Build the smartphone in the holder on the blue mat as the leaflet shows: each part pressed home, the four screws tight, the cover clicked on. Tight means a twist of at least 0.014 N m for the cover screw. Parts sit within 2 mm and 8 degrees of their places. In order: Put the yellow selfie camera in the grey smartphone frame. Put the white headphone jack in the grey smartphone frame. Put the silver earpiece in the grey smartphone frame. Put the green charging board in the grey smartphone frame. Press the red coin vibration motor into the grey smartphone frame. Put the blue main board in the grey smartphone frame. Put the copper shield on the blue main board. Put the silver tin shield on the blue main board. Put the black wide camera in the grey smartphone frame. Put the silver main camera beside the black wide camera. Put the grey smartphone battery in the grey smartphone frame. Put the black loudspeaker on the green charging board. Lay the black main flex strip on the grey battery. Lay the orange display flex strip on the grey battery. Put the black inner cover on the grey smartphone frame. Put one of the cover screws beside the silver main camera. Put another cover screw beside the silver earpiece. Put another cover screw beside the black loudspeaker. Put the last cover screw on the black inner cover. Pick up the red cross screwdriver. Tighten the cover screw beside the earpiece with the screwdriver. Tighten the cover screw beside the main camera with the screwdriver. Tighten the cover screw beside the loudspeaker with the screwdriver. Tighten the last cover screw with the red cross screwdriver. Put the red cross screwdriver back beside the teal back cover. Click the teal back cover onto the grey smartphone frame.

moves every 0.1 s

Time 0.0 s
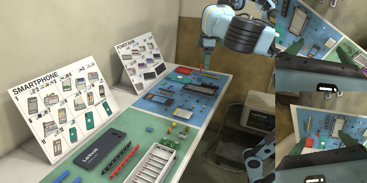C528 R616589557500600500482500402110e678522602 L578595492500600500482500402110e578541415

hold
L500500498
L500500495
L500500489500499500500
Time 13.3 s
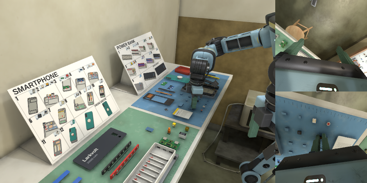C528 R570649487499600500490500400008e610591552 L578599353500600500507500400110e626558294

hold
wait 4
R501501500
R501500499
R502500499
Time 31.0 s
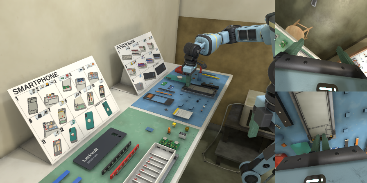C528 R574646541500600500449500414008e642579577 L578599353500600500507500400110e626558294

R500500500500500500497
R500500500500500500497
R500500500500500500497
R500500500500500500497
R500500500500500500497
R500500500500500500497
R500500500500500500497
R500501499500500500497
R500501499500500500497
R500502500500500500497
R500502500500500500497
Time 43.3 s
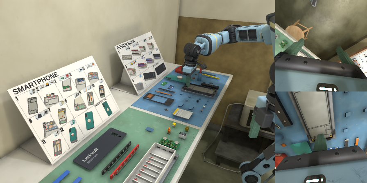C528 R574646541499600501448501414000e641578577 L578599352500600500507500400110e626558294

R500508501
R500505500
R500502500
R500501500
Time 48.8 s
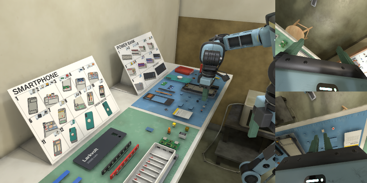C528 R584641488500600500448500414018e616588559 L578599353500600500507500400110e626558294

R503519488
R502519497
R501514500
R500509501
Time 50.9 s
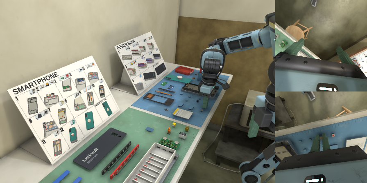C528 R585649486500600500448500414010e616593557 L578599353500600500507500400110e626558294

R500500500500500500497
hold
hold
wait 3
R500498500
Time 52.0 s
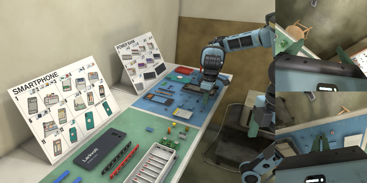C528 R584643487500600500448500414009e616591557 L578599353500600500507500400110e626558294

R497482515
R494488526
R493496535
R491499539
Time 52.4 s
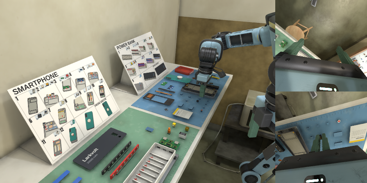C528 R582639499500600500448500414009e621586564 L578599353500600500507500400110e626558294

R490500538
R490500538
R490500538
R490500539
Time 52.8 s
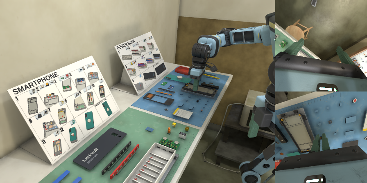C528 R577639516500600500448500414009e630582571 L578599353500600500507500400110e626558294

R490500537
R491500537
R491500535
R492503533
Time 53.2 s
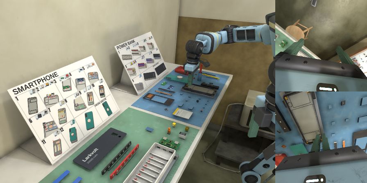C528 R573639532500600500448500414009e637579575 L578599353500600500507500400110e626558294

R494506527
R497511516
R499515507501500500500
R500513502
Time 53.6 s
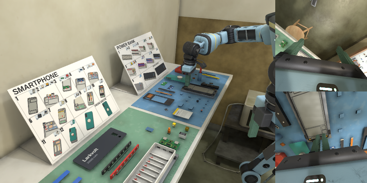C528 R572644538500600501448501414009e639579576 L578599353500600500507500400110e626558294

R499508500
hold
hold
R500500500
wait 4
R501501499
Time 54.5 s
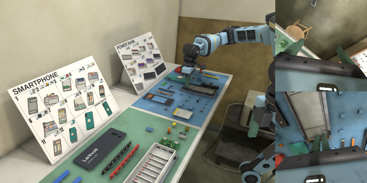C528 R572645538500600501448501414009e639580575 L578599353500600500507500400110e626558294

hold
R500500500
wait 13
R499500500
hold
hold
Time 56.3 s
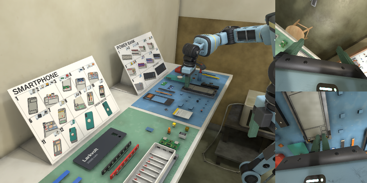C528 R572645538500600501448501414009e638580575 L578599353500600500507500400110e626558294

hold
R501499500
R502499499
hold
hold
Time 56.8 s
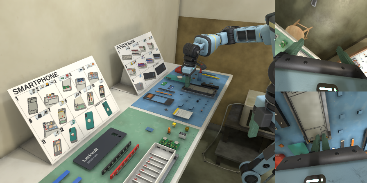C528 R572645538500600501448501414009e639580576 L578599353500600500507500400110e626558294

R499500501
R499501501
R499501501
hold
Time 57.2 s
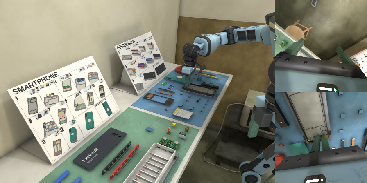C528 R572645538500600501448501414009e639580575 L578599353500600500507500400110e626558294

R500500500
hold
hold
R501499499
R502499499
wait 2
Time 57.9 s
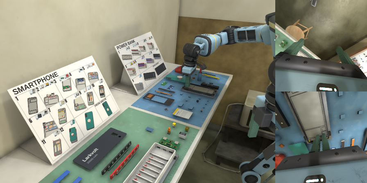C528 R573645538500600501448501414009e639580576 L578599353500600500507500400110e626558294

R499501500
hold
R499501500
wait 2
R500500500500500501500
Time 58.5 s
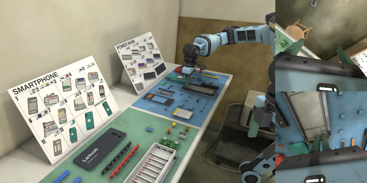C528 R572646538500600501448501414009e639580575 L578599353500600500507500400110e626558294

R500500500501500501500
hold
hold
hold
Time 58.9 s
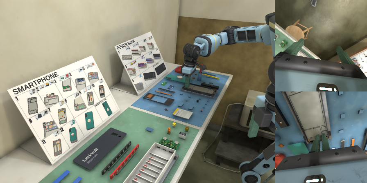C528 R572646538499600502448501414009e639580576 L578599353500600500507500400110e626558294

R500498501499499500500
R501497501
R502497501499500500500
R502497501
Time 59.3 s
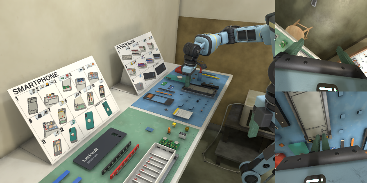C528 R573644538499600500449500414009e640579576 L578599353500600500507500400110e626558294

hold
R500500500
R499501500
R499502500
R499503499
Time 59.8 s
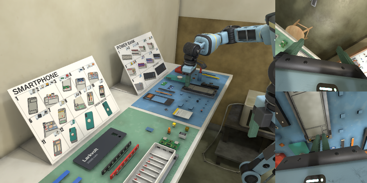C528 R573644539499600500449500414009e640579576 L578599353500600500507500400110e626558294

R499503499
R499502499e497497500
R499501499
R499500500
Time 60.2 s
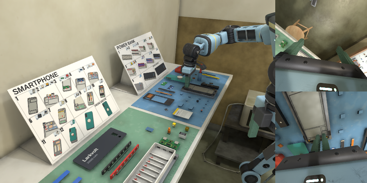C528 R572645538499600500449500414009e639579576 L578599353500600500507500400110e626558294

hold
hold
hold
R502499501
R503497501
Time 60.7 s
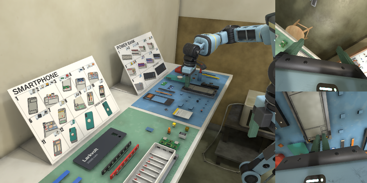C528 R572645538499600500449500414009e639579576 L578599353500600500507500400110e626558294

R503497501
R502497501
hold
hold
R499501500
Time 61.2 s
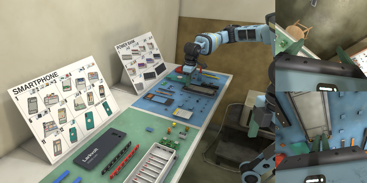C528 R573644539499600500449500414009e640578576 L578599353500600500507500400110e626558294

R499502499
R499502499
R498502499
R498502499
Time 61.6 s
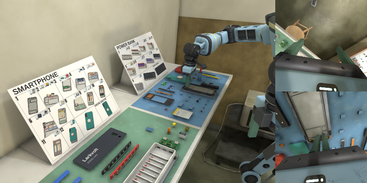C528 R573645538499600500449500414009e639578576 L578599353500600500507500400110e626558294

R499502499
R499501500
hold
R500500500
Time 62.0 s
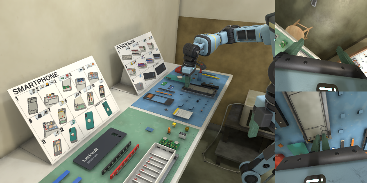C528 R572645538499600500449500414009e639579576 L578599353500600500507500400110e626558294

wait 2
R501499501
R502497501
R502497501
R502498501
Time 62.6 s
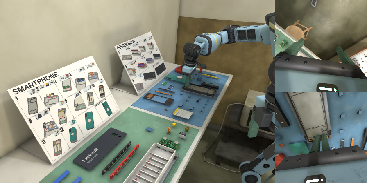C528 R573645538499600500449500414009e639578576 L578599353500600500507500400110e626558294

hold
hold
R499500499
R499501499
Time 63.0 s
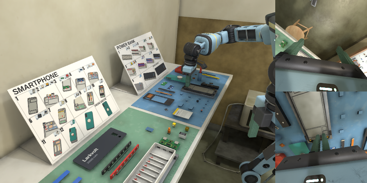C528 R573644538499600500449500414009e640578576 L578599353500600500507500400110e626558294

R499502499
R499502499
R498502499
R498502500
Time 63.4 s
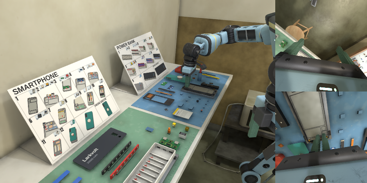C528 R572645538499600500449500414009e639579576 L578599353500600500507500400110e626558294

hold
hold
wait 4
R500500500500500500505
hold
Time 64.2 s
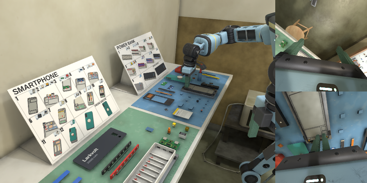C528 R572645538499600500449500414014e639579576 L578599353500600500507500400110e626558294

hold
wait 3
R500499500
R500498499500500500497
hold
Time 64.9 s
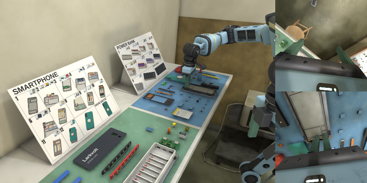C528 R572645538499600500449500414011e639579576 L578599353500600500507500400110e626558294

R500500500500500500497
hold
R500500500500500500497
hold
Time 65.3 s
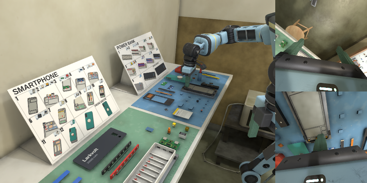C528 R572645538499600500449500414000e639579576 L578599353500600500507500400110e626558294

hold
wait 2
R500501500
R500502500
R500503500
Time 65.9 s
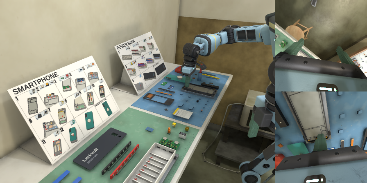C528 R572645538499600500449500414000e639579576 L578599353500600500507500400110e626558294

R501503500
R501504500
R501505500
R501506500500500499500
hold
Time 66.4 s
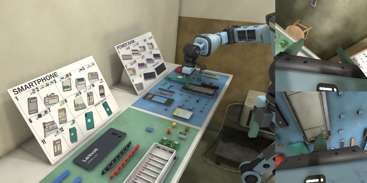C528 R572646538499600500449500414000e639579576 L578599353500600500507500400110e626558294

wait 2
R501505500
R501503499
R501499498
R501494498
R501487499501504500500
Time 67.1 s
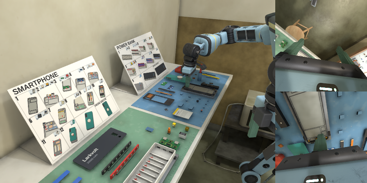C528 R572645537500600500449500414000e638579576 L578599353500600500507500400110e626558294

R503483500501508501523
R510485505502511501500
R516490511503514502500
R518496515503516502500
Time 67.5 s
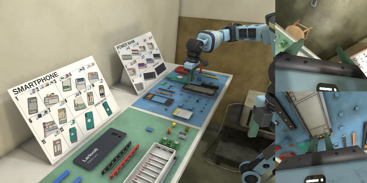C528 R576639540498600504436502424023e643576578 L578599353500600500507500400110e626558294

R519499516502516501500
R519500515502516501500
R519501514503516501500
R519500514503515502500
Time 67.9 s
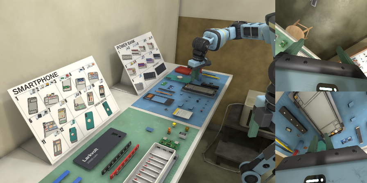C528 R585638546497600508419503442023e652573581 L578599353500600500507500400110e626558294

R519499514503515502500
R519500515503516501500
R519501515503516501500
R519500515503516501500
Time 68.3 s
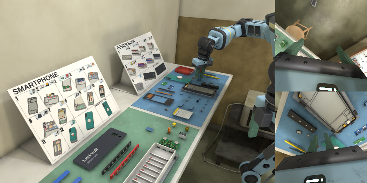C528 R593638553497599514407503463023e661569582 L578599353500600500507500400110e626558294

R520500516503516501500
R520501515503516502500
R519504514503516502500
R515510512503516501500
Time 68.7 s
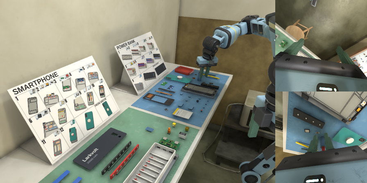C528 R602639559499598519401501487023e669565583 L578599353500600500507500400110e626558294

R511516509502514501500
R506519505501509501500
R503518502501504500500
R501515500
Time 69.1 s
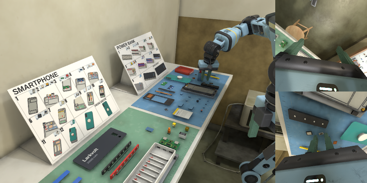C528 R605646562501598521400500501023e669566583 L578599353500600500507500400110e626558294

R500512500
R500509500
R500505499
R500502499
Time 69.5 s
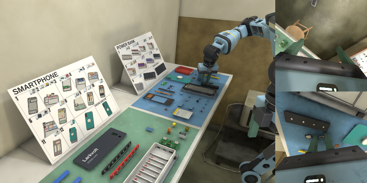C528 R605650562501598521400501501023e668568583 L578599353500600500507500400110e626558294

hold
hold
R500500501
hold
R499501501
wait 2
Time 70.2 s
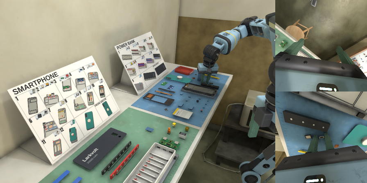C528 R605650562501598521400501501023e668568583 L578599353500600500507500400110e626558294

R499501500500501501497
hold
R500501500500500500497
hold
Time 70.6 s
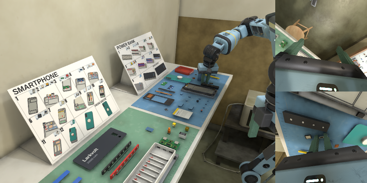C528 R605650562500598521400500502017e668568583 L578599353500600500507500400110e626558294

R499501500500500500497
hold
hold
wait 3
R501499501
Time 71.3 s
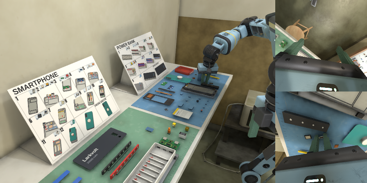C528 R605650562501598521400500502016e668568583 L578599353500600500507500400110e626558294

R501498501
R501495501
R501492501
R501488501
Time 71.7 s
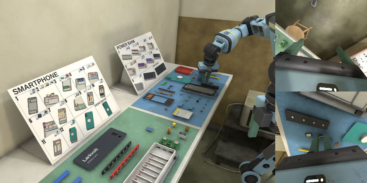C528 R605648562500598521400500502016e669567583 L578599353500600500507500400110e626558294

R501486500
R500484500
R499483500500498500500
R495485497500492500500
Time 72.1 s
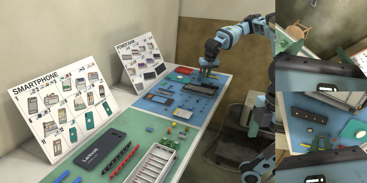C528 R605641562500598521400500499016e671564583 L578599353500600500507500400110e626558294

R489488494500487500500
R485493492500484499500
R483497490500483500500
R483500490500483500500
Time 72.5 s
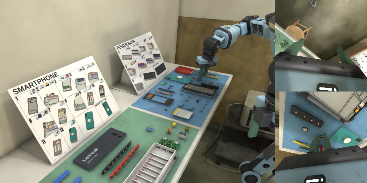C528 R598638558495598521403500475016e668566583 L578599353500600500507500400110e626558294

R482501490500483500500
R482501491500484500500e486504499
R483501491500484500500
R483500490500483501500
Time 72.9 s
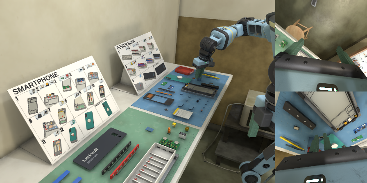C528 R591639554490598519412500452016e662568582 L578599353500600500507500400110e626558294

R483500489500483500500
R483499490500484500500
R483500490500484500500
R483500490500483501500
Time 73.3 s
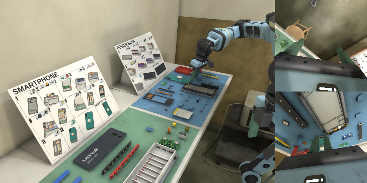C528 R583638550485598516427500431016e656571581 L578599353500600500507500400110e626558294

R483500490500483501500
R484502490500484500500
R485505491500485500500
R490509494500489500500
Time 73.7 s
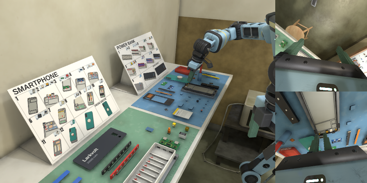C528 R576640546482598512445500416016e651574580 L578599353500600500507500400110e626558294

R495512496500494500500
R499512498
R500510500500499500500
R500507500
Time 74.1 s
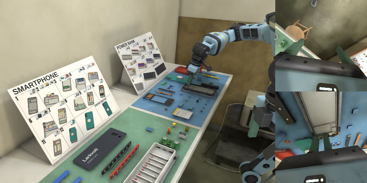C528 R576645545482598511449500414016e650576580 L578599353500600500507500400110e626558294

hold
R500502500
R500501500
hold
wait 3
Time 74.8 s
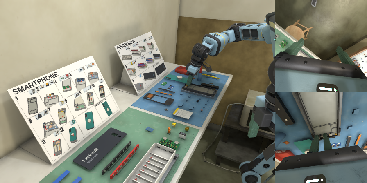C528 R576645545482598511449500414016e650576579 L578599353500600500507500400110e626558294

hold
hold
hold
R499500500
hold
R500500500
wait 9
R500500501500500500504
